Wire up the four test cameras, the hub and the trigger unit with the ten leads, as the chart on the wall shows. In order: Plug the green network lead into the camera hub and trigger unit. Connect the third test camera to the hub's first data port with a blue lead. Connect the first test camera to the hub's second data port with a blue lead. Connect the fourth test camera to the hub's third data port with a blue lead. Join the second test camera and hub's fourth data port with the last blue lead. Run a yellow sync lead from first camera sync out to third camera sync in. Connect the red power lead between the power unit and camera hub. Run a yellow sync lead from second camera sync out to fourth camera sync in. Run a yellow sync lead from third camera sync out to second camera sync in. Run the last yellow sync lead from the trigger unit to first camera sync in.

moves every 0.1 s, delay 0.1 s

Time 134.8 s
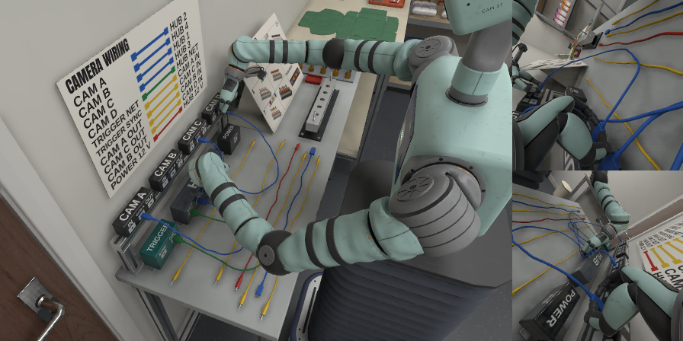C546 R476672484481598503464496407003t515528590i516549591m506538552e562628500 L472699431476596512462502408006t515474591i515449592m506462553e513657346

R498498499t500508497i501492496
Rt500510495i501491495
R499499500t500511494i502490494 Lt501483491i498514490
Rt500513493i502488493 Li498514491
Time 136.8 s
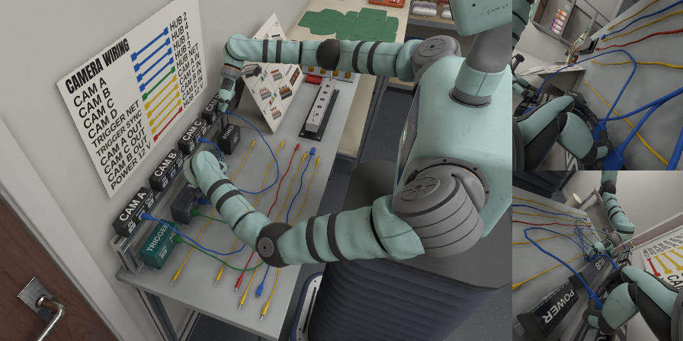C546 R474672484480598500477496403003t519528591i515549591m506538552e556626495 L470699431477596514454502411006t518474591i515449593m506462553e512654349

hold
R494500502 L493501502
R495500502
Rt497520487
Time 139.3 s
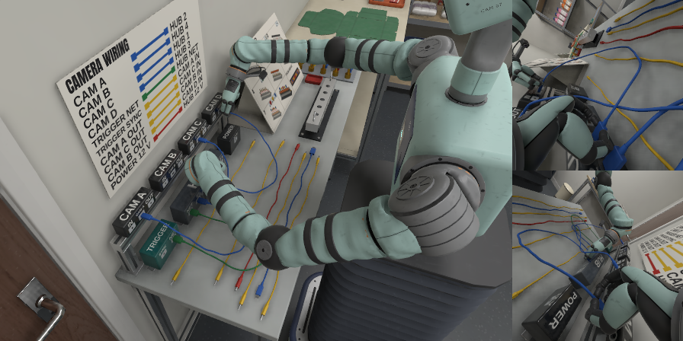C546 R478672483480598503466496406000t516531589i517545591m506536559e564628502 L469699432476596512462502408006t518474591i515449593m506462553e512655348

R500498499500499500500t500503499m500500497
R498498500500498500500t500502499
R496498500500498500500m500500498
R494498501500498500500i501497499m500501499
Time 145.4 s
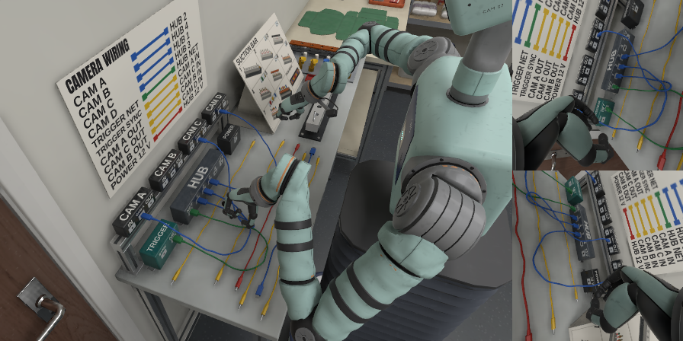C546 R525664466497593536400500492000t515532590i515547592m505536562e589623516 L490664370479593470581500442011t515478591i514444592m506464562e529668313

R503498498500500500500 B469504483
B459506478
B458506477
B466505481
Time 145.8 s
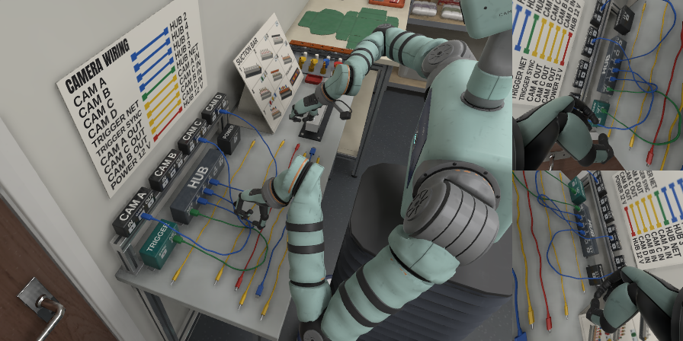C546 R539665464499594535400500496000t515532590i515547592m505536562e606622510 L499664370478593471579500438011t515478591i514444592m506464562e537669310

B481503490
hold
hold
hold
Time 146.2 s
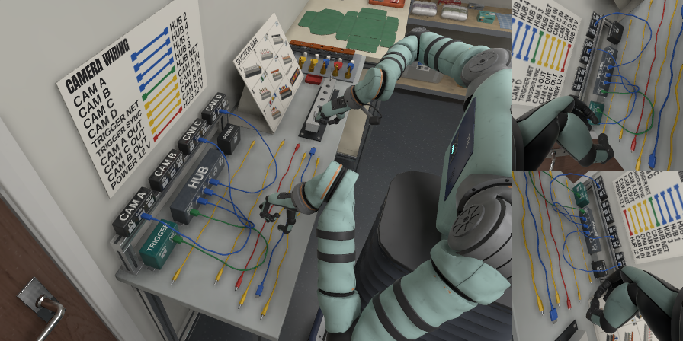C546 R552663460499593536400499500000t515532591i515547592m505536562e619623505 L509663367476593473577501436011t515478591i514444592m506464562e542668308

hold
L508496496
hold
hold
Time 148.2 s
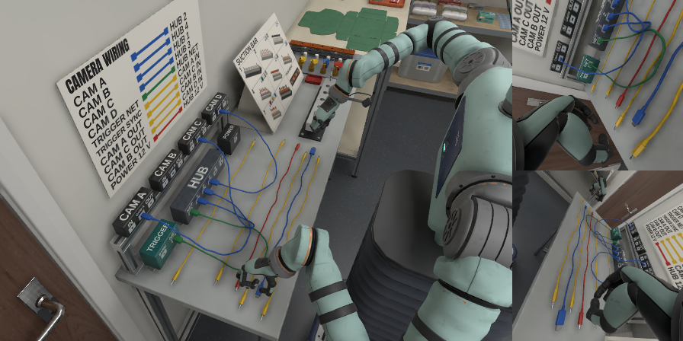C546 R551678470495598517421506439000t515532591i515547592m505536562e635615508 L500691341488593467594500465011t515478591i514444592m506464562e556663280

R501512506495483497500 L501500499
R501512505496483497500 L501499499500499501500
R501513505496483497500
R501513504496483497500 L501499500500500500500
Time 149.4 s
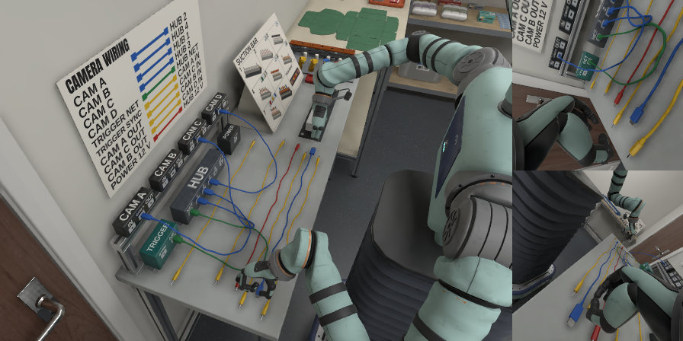C546 R552691475500600500465500406000t515532591i515547592m505536562e626625506 L500692340488593466594500466011t515478591i514444592m506464562e557663280

hold
hold
L501498500
hold
L501499500
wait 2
R498503497
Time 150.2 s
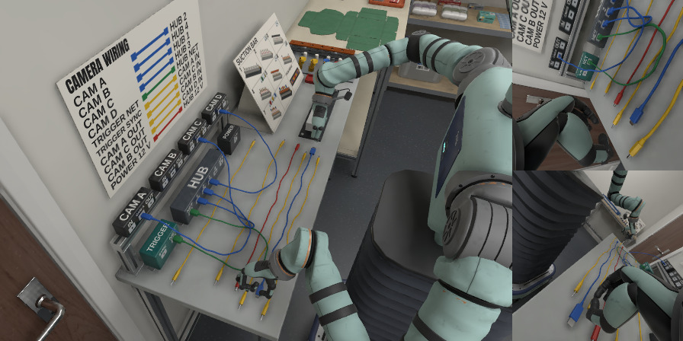C546 R552691475500600500465500406000t515532591i515547592m505536562e626625506 L500692340488593466594500466011t515478591i514444592m506464562e556663280

R494508494500499500500
R490514490
R487519487
R487519487
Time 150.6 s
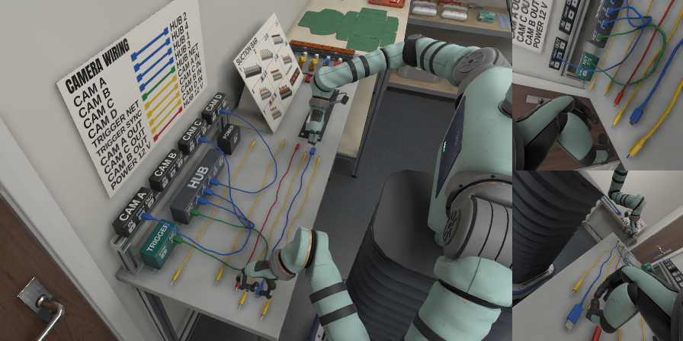C546 R549695472500600500466500406000t515532591i515547592m505536562e622629504 L500692340488593466594500466011t515478591i514444592m506464562e556663280

R490518490
R495516494
R499513497
R499510500
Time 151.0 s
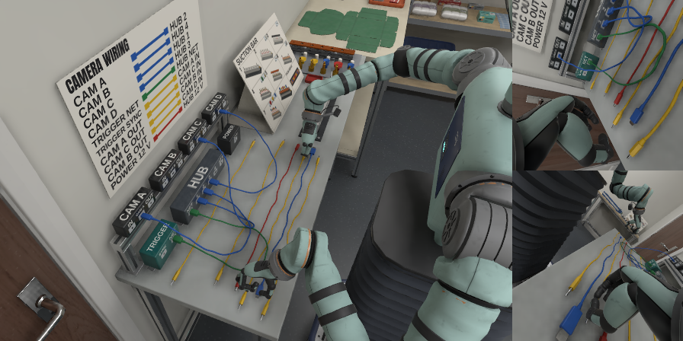C546 R544704468500600500466500406000t515532591i515547592m505536562e617635501 L500693340488593466594500466011t515478591i514444592m506464562e556663280

R498507501
R496501502
R495494502
R497486500501503500500
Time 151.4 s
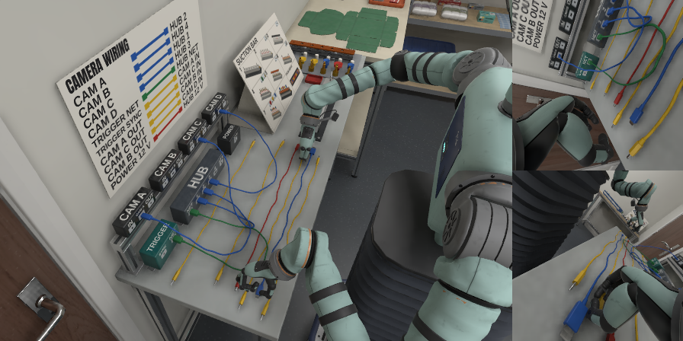C546 R543708469500600500466500406000t515532591i515547592m505536562e615638499 L500693340488593466594500466011t515478591i514444592m506464562e556663280

R501481499502506501500
R502484500503511501500e509485508
R502490500503515502500e509487507
R501493500504516502500
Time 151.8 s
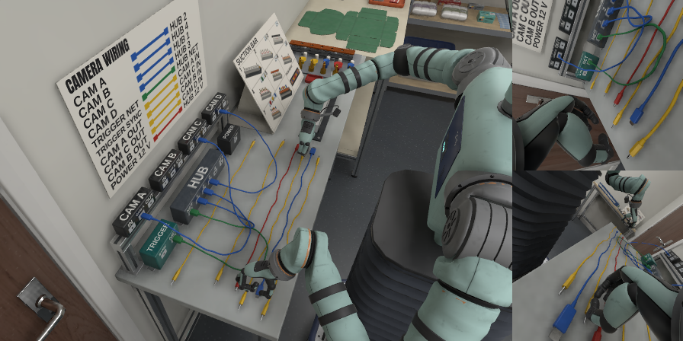C546 R542702469500600503457502410000t515532591i515547592m505536562e617633502 L500693340488593466594500466011t515478591i514444592m506464562e557663280

R501493500504517502500
R501493499504517502500
R501493499504517502500
R501493499504517502500
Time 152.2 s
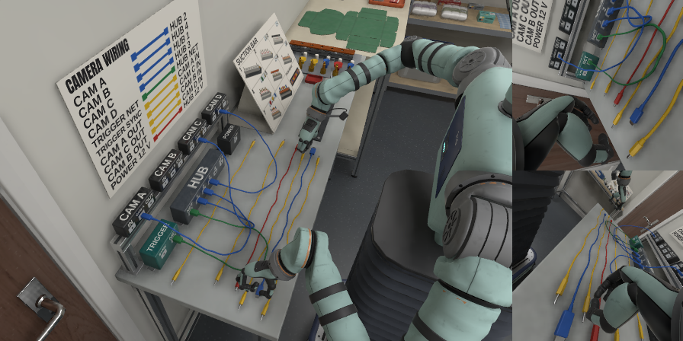C546 R542699469498600509435506424000t515532591i515547592m505536562e621628504 L500693340488593466594500466011t515478591i514444592m506464562e556663280

R502493499504517502500
R502493500504517502500
R502494500504517502500t500498500i500502500
R502495501504517502500
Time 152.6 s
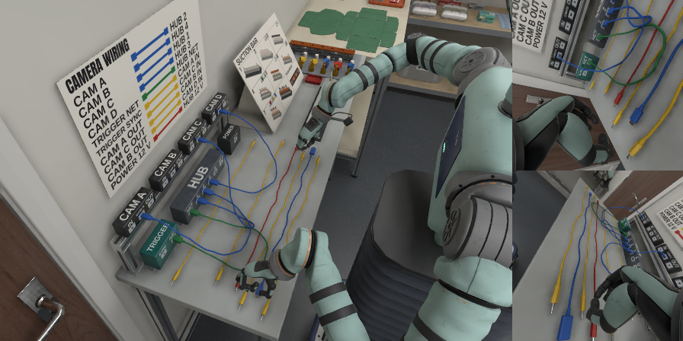C546 R542697470499599516417508444000t515532591i515547592m505536562e624627505 L500693340488593466594500466011t515478591i514444592m506464562e556663280

R503496502504517502500t500497500i500503500
R505496502504517502500
R505496501504517502500t500497500i499502500
R505497501504518502500t500497500i499502500
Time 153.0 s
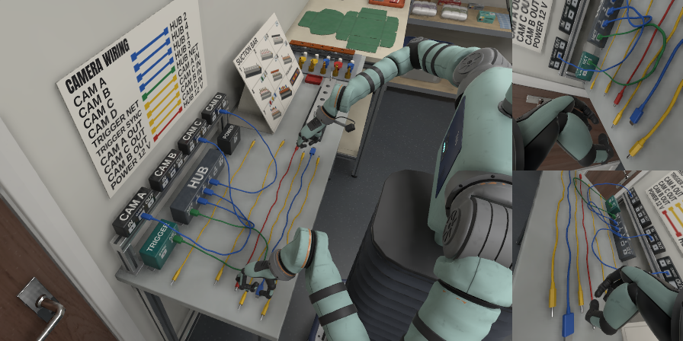C546 R544695471501598522406508468001t515530591i515550592m505536562e627630504 L500693340488593466594500466011t515478591i514444592m506464562e556663280

R506497502504518502500i500502500
R505497502505517502500t500497500i500503500
R505497502505517502500t500498500
R505496502504517502500t500497500i499503500
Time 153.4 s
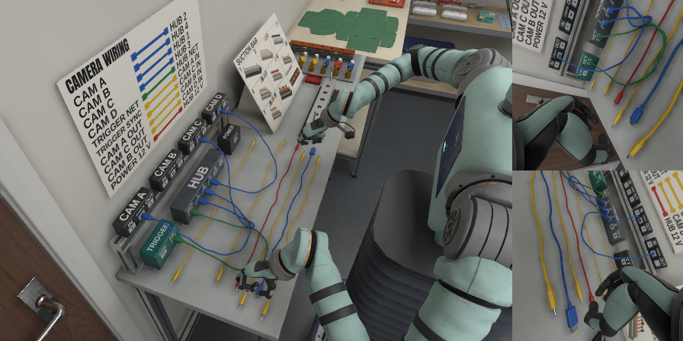C546 R546694472505596527400506495005t515527590i515552592m505536562e627635502 L500693340488593466594500466011t515478591i514444592m506464562e556663280

R505496502504517502500
R505497503505517502500t500496500i500503500
R505497502505516502500i500502500
R504497501504514501500t500497500i500503500
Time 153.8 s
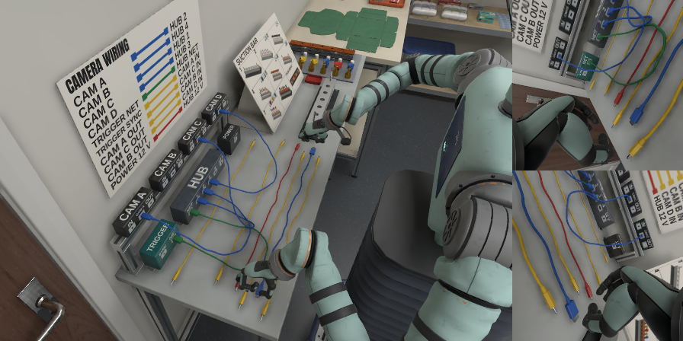C546 R548693473509595531402503521010t514523590i514555592m505536562e626641500 L500693340488593466594500466011t515478591i514444592m506464562e556663280

R503498501503511501500
hold
hold
R501498499500501500500
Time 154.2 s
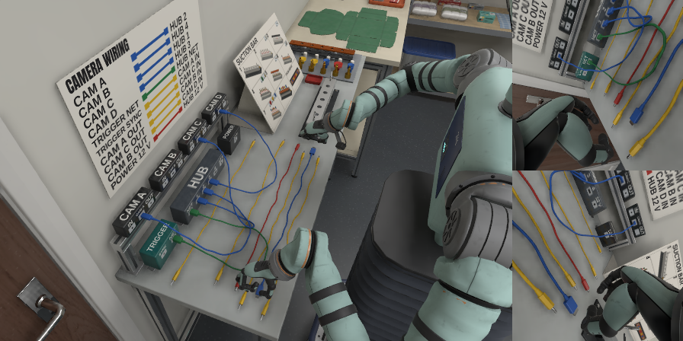C546 R549693474513593533407500537014t514521590i514558592m505536562e624646497 L500693340488593466594500466011t515478591i514444592m506464562e556663280

hold
R501499500
hold
R501501500 L501503500
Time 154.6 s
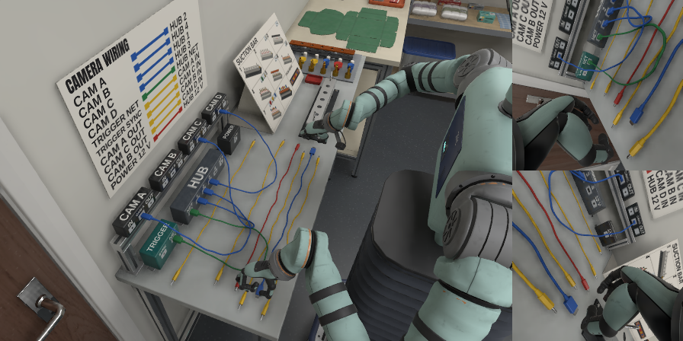C546 R549693474513593533407500537014t514521590i514558592m505536562e624646497 L500693340488593466594500466011t515478591i514444592m506464562e556663280

R501504500500499500500 L501510500
R501509500 L501519500
R502514501500499500500e500501499 L501525501
R502517500 L503524504
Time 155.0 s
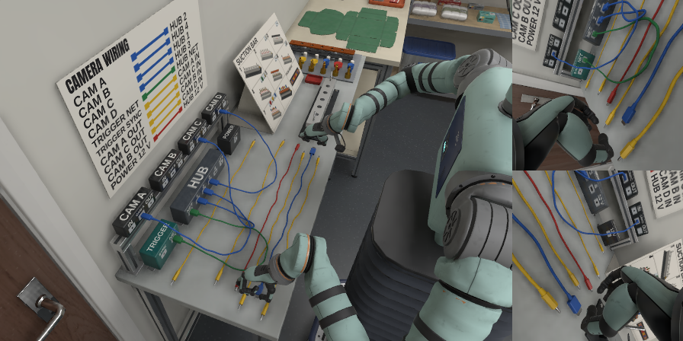C546 R549695474513593533407500537014t514521590i514558592m505536562e625647496 L500698341488593466594500466011t515478591i514444592m506464562e557664280

R501518500500499500500 L504518507
R501516500 L505509511
R501514501 L506502515
R501511500 L507500516
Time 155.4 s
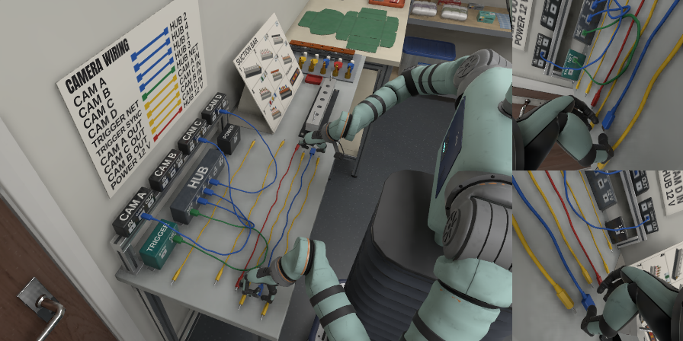C546 R549704474513593534406500535014t514521590i514558592m505536562e625649495 L501706345488593466594500466011t515478591i514444592m506464562e559666283

R501508500500500500500 L507501514e498506511
R501505500 L504503509
R501503499 L501504503
L501502500
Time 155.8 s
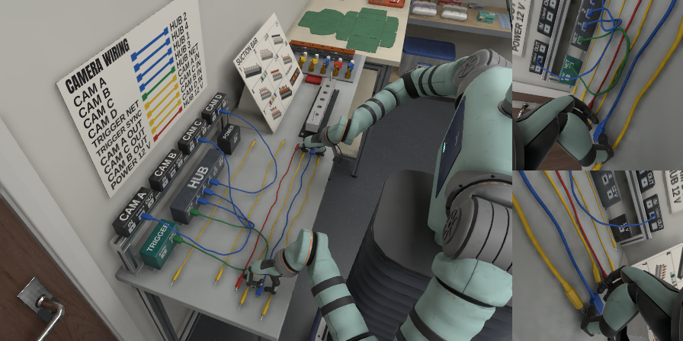C546 R549708475513593534407500536014t514521590i514558591m505536562e625650494 L503707350488593466594500466011t515478591i514445592m506464562e558669287

Li500499500
hold
Rt500505500i500496500 Lt500495500i501505500
Li500504501
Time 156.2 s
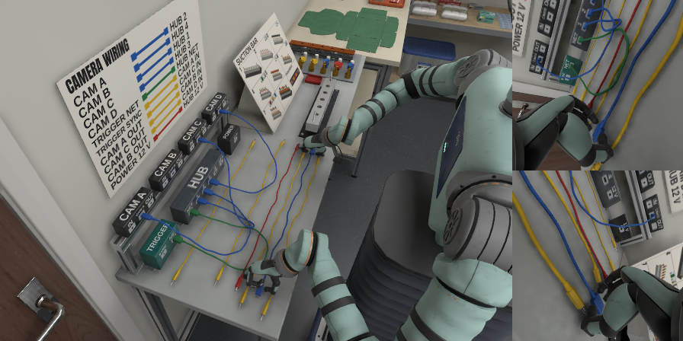C546 R549708475513593534407500536014t514521590i514558591m505536562e625650494 L503708350488593466594500466011t514477590i514444591m506464562e558669288

Ri500496500 Li500504501
Ri500496501 Li500504501
Ri500496501
Rt500501500i500496501 Lt500499500i500504500
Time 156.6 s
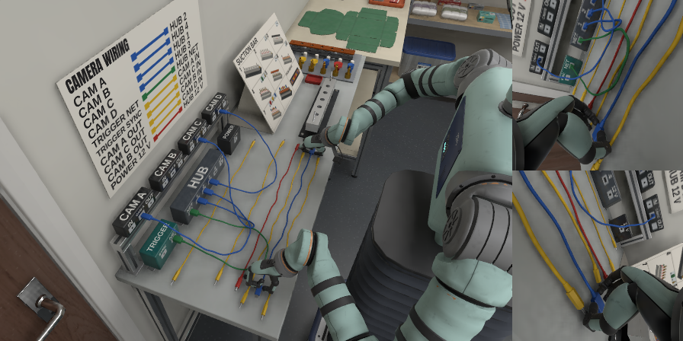C546 R549708475513593534407500535007t514525590i515554591m505536562e625650494 L503708350488593466594500466004t514473590i515448591m506464562e558669288

Rt500500499i500499500 L501500499t500500499i500502499
R502499499t501506497i501494497m500500498 L501498499t501494497i502508497m500500498
R502495499t501512494i502489494m500500497 L502495499t502487493i503513493m500500497
R501490499t502513494i503488493 L502491499
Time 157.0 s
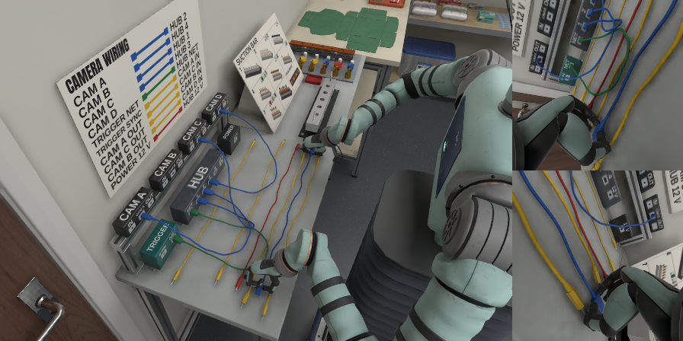C546 R549708475513593534406500535005t514526589i515552591m505536561e625650494 L503707350488593466594500466003t515472590i516451591m506463561e558669288

R501485499t501510496i502490496m500500497 L501485500t501492496i502508496m500500497
R500478499t501505498i500494498e497491505 L501478500t500494497i501506497
R500477500m500500497 L501477500m500500497
R501482499 L500482500t501493497i501507497
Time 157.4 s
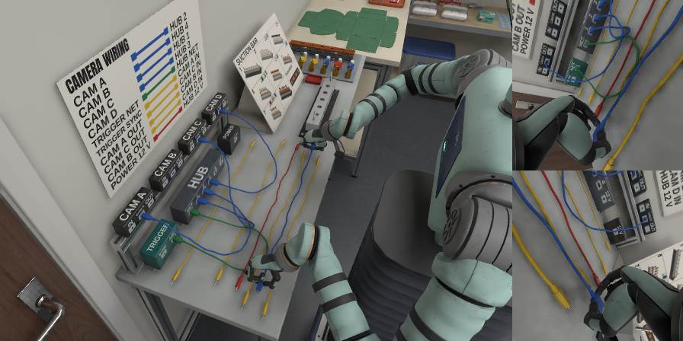C546 R549702474513593534406500535005t514526590i516552591m505536558e625648496 L503701350488593466594500466003t515472590i516451591m506463558e559670288

R501488499t501506498m500500497 L500488500m500500497
Lt501494498
Lm500500498
Rm500501498 Li501506497m500499498
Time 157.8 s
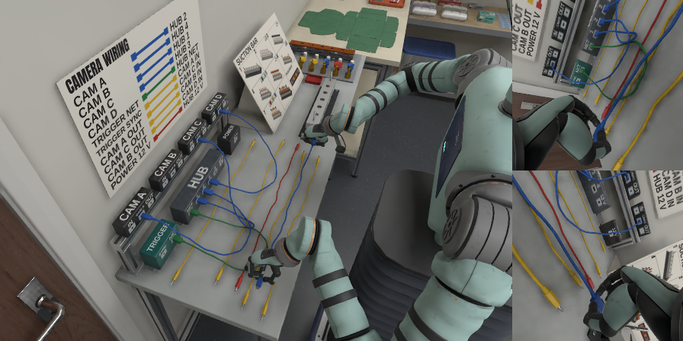C546 R549696474513593534406500535005t515526590i515552591m505536555e625646497 L503696350488593466594500466003t515473590i515451591m506463555e558670290

hold
hold
hold
Le488491493
L501499500e471477485
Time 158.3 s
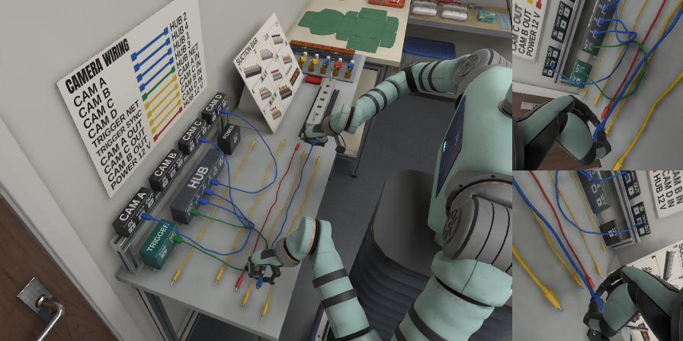C546 R549697474513593534406500535006t515526590i515552591m505537553e625646497 L503696350488593466594500466003t515473590i515451591m506462553e558670290

Lt500492496i501507496e463468483
Lt501491496i502508496e461464486
Lt501489495i502510495e462462491
Lt501488494i502511493e464461495
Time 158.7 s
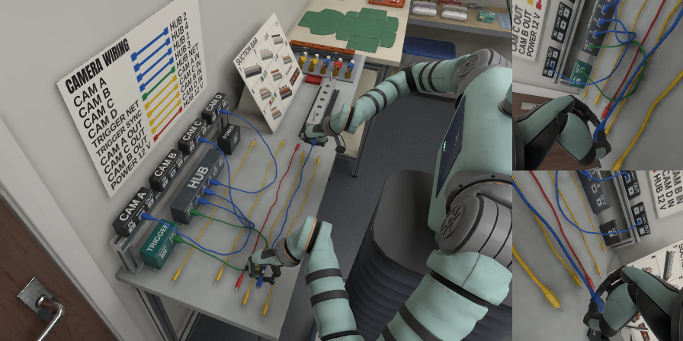C546 R549696474513593534406500535006t515526590i515552591m505537553e625646497 L503697350487593466594500466003t515473590i515451591m506462553e544658284

L501497500t501487493i502512492e466461500
Lt502485492i502514491e468461504
R501498499500500499500 L501498499500500498500e473466506
R503498498498501495500 L503497499498499494500e483479506
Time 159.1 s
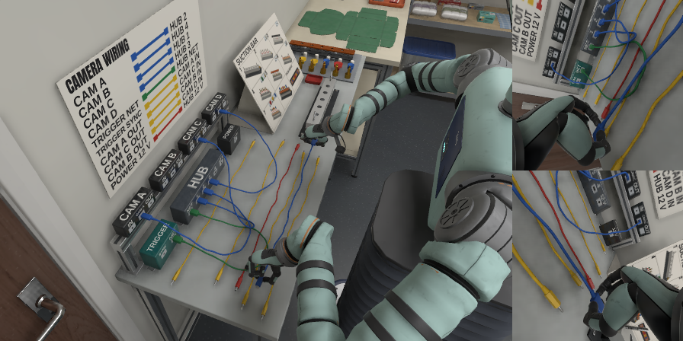C546 R549696474513593534406500535006t515526590i515552591m505537553e625646496 L503696350487593466594501466003t514472590i516451592m506462553e529641283

R505497498497502490500 L506497498496497490500
R506496497496503486500 L507496498495496486500
R508497496495504484500 L509497498494496483500t501488493i502511493
R508496495495505483500t500507497i501493496 L509496498493496483500t501489494
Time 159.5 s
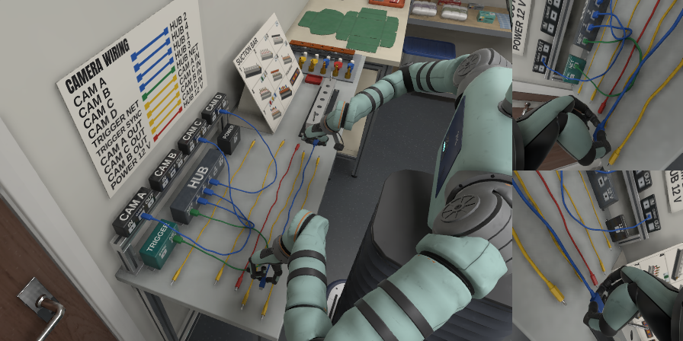C546 R551696474524592530408511537006t515526590i515552591m505537553e621646496 L505696349498592462594489469003t515472590i515451592m506462553e524635286

R508496496495505482500t500508497i501491496 L509496498493496483500t501487493i501512492
R508496496494504482500t501510496i502490495 L509497499493496483500t502486492i497512492
R508495495494504483500t501511495i502489494 L509496499493496483500t504486492
R507492496495503483500t501513494i502488493 L509492498493497483500t504485492i501514491
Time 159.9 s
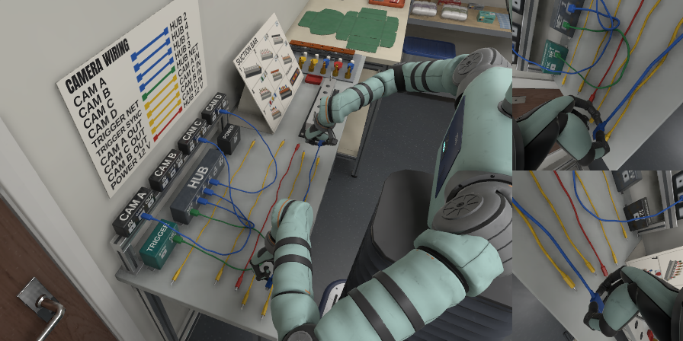C546 R556695471552583519419541541006t515526590i515551591m505537553e614645495 L510695348527584452589459479002t513472590i518452591m506462553e520633291

R505485497496500484500t501514493i503487492 L507485499493500485500
R501473497497495489500 L503473501495506490500
R497465497498490494500t501515493i503486492 L499465503498510495500
R495466496498487500500 L498466506502514498500
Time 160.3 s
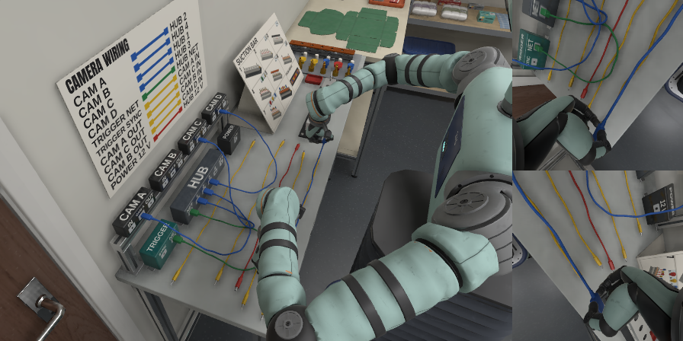C546 R558688470569571515429560537005t515526590i515551591m505537553e606637496 L513688348543571444578440482003t515472590i515452591m506462553e516627295

R494471494497485504500 L498471508505516500500
R494478491496485505500t502514494i503487493 L499478508506516501500i503514492
R494484490496485506500t501511495i502489494e503509498 L500485508507516501500t501489494i502510495
R494488490495485506500t501506497i500493496m500501499e505514496 L500488509508516501500t500492496i501507497e505509494
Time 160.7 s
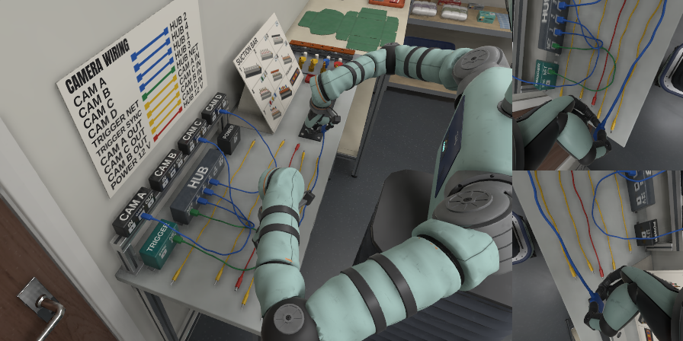C546 R555677468563574525422559521005t514526590i516552591m505537553e604631498 L512677350532574440572440465003t516472590i515452591m506462553e515621294

R495490490495485506500t501507497i498492496e505514496 L500489509508516501500e505508494
R495490490495485507500t502506497i500493496e505515495 L500490509508516501500e504504493
R495491490495485507500e505516494 L501491508508516500500
R495492489495485506500t501507497e504515493 L500491508508516500500
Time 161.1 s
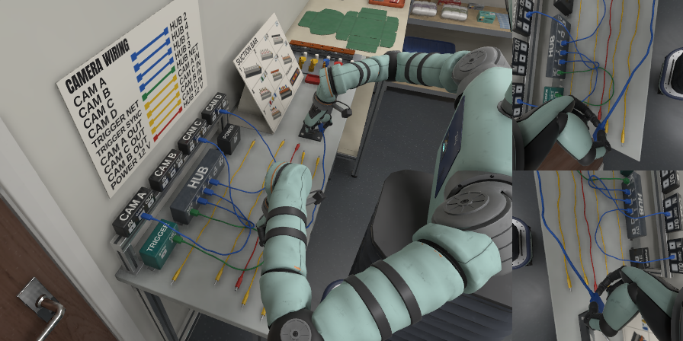C546 R551672463546582533414551494006t515526591i516551591m505538552e606637497 L511672355514582444559448438003t515472590i515451592m506462553e517623291

R494492490496485506500e503515492 L499492509509516501500
R493492490496486507500 L499493509509516501500
R493494490495486507500 L498494509508516501500t501491496i501508496
R493494490495485506500 L497494509508516501500t501492496
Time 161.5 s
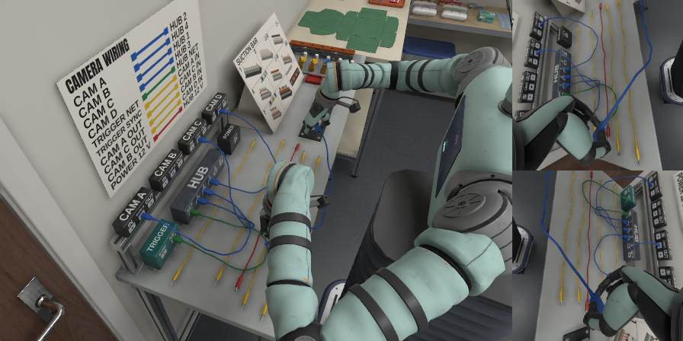C546 R547669459530588536413541471006t515526590i516551591m505538552e608644493 L510669360501589454541458419003t515472590i515451592m506462553e520627288

R492494490495485506500 L497495510509516501500t501490496i502509495
R492495490495486507500 L496495510509516501500t501489495i502510494
R492496490495486507500e501518487 L496495509508516501500t502487494i503512493
R492497491495486507500e500518486 L496496509508515501500t502486492i503513492
